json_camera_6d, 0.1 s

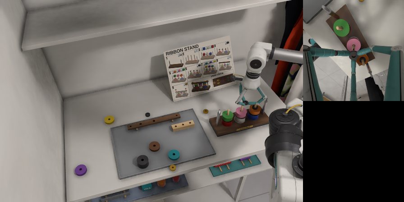R 471 28 1361, 7 71 70, 74 -50 44, 22, tips 0 -17 166, 16 9 167, -14 8 167. Base. Camera 1133, -7 -71 -70
{"arm": {"position": [0.471, 0.028, 1.361], "rotation": [-0.665, -0.489, 0.564, 0.743, -0.502, 0.442], "gripper": 0.022, "thumb": [0.000, -0.017, 0.166], "index": [0.016, 0.009, 0.167], "middle": [-0.014, 0.008, 0.167]}, "base": [0.000, 0.000, 0.000]}

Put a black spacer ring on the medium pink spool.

{"arm": {"position": [0.460, 0.032, 1.369], "rotation": [-0.665, -0.490, 0.564, 0.744, -0.501, 0.442], "gripper": 0.007, "thumb": [0.000, -0.013, 0.164], "index": [0.009, 0.005, 0.163], "middle": [-0.008, 0.006, 0.164]}, "base": [0.000, 0.000, 0.000]}
